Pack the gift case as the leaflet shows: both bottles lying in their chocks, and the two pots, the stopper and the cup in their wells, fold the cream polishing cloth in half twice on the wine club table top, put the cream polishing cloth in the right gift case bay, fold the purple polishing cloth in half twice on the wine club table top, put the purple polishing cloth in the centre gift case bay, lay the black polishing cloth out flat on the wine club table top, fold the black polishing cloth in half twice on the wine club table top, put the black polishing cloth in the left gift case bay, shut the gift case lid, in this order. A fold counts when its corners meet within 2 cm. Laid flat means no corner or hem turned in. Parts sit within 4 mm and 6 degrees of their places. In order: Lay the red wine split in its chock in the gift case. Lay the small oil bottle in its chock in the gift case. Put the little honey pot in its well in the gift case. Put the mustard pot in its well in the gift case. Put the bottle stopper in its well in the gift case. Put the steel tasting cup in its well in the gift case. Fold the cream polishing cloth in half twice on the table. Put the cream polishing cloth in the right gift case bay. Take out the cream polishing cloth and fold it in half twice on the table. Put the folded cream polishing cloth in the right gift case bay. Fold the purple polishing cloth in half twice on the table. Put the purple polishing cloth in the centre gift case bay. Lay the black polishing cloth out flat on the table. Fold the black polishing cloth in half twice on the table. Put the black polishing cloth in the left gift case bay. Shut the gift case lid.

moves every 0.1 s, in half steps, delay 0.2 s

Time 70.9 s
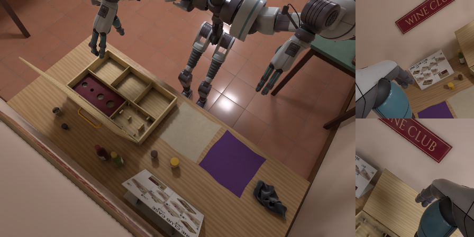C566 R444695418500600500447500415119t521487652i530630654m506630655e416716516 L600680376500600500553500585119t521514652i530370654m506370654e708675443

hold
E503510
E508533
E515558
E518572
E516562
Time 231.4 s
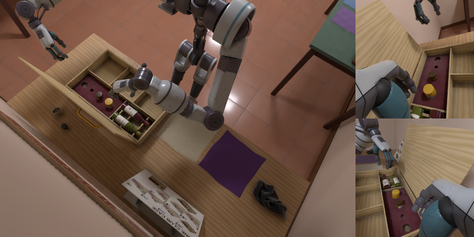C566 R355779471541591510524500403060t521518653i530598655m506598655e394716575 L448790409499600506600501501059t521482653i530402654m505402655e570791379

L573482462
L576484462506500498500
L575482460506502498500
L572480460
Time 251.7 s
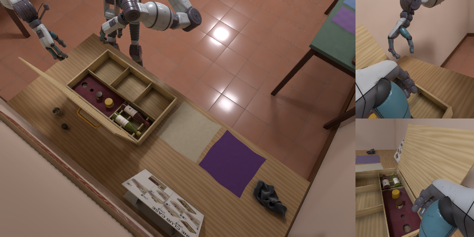C566 R355779471541591510524500403060t521518653i530598655m506598655e251728578 L422775497492598516591501542059t521482653i530402654m505402655e539776544

R490498508500508500500 B498486519
R489500506500508500500 B498487517
R491502505500506500500 B499489515
R493500504500504500500 B499491512
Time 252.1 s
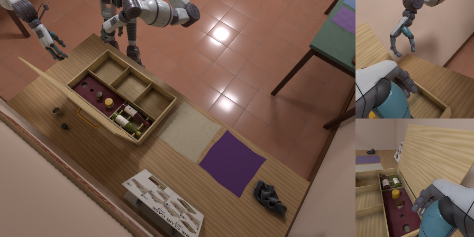C566 R355779471541591510523500403060t521518653i530598655m506598655e246728574 L423775500491598515588501547059t521482653i530402654m505402655e537776553

B499493509
R499500502500502500500 B500495506
hold
B500499501
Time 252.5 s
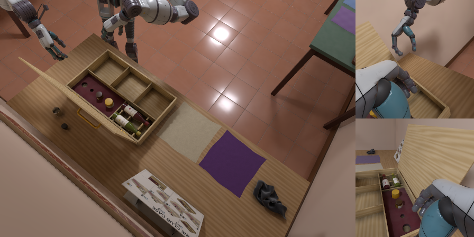C566 R355779471541591510524500403060t521518653i530598655m506598655e243727571 L423775501491598515586501551059t521482653i530402654m505402655e536776559

R500500500 B499499502
R498500501500502500500 B499498503
R497500503 B500497504
R495500503500502500500 B500496505
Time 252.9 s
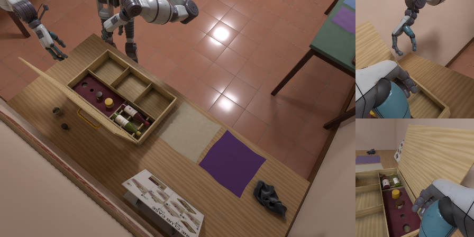C566 R355779471541590510524500403060t521518653i530598655m506598655e242727571 L424775502490598515586501551059t521482653i530402654m505402655e535776560

R494500502500502500500 B499495507
R494500501500504500500 B499494508
R495500503500504500500 B499493509
R493500506500504500500 B499493509
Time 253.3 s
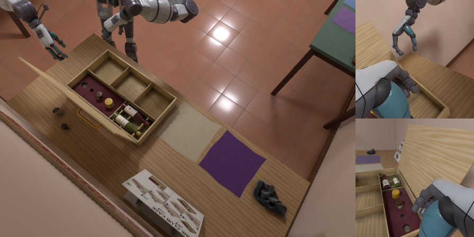C566 R355779471541591510524500403060t521518653i530598655m506598655e241727570 L424775502490598515585501552059t521482653i530402654m505402655e535776562

R493500504500504500500 B499492511
R493500504500504500500 B499491512
R493500504500504500500 B499491513
R491500506500506500500 B499490513
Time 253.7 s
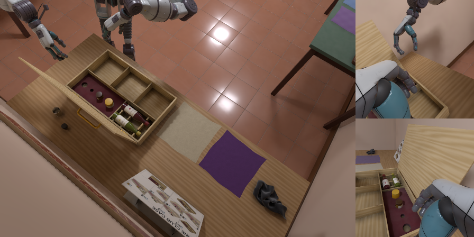C566 R355779471541590510523500403060t521518653i530598655m506598655e239727567 L424775504490598514584501555059t521482653i530402654m505402655e533776566

R491500506500506500500 B499490513
R491500506500506500500 B499489514
R491500506500506502500 B499489515
R491500506500506500500 B499489515
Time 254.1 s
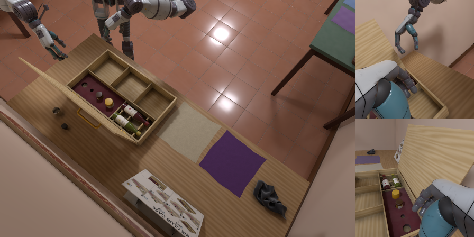C566 R355779471542590510523500403060t521518653i530598655m506598655e236727564 L425775505489598514582501558059t521482653i530402654m505402655e531776572

R491500506500506500500 B499489515
R491502505502506500500 B498489515
R491500507502506500500 B498488515
R491500507500506500500 B499489515
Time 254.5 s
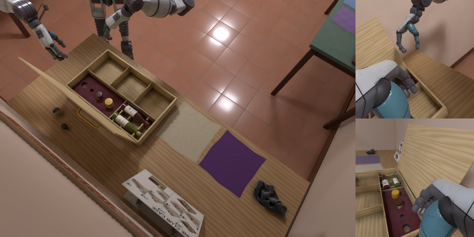C566 R355779471541591510523500403060t521518653i530598655m506598655e233726560 L425775507489598514579501561059t521482653i530402654m505402655e529776578

R491500507498506500500 B499489514
R492502505500506500500 B499490514
R492500505 B499490513
R492498505500504500500 B499490513
